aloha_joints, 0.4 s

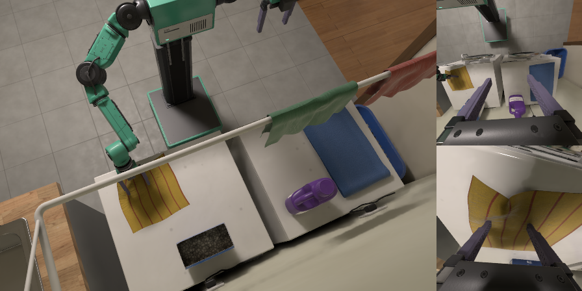R joints 46 58 -69 73 68 -40 11, 565 -405 866, 45 5 -89, -11 99 0, 80. L joints 167 25 -131 72 151 -115 35, 385 199 1423, 0 0 -100, 0 100 0, 80. Torso joints 861. Camera 948 -281 2245, -29 18 -94, 40 92 6
[2.915, 0.429, -2.288, 1.254, 2.639, -2.011, 0.614, 1.00, 0.802, 1.018, -1.204, 1.271, 1.195, -0.703, 0.183, 1.00, 0.861]

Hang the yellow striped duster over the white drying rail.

[2.914, 0.424, -2.286, 1.251, 2.641, -2.012, 0.616, 1.00, 0.822, 0.993, -1.156, 1.073, 1.380, -0.714, -0.091, 1.00, 0.860]
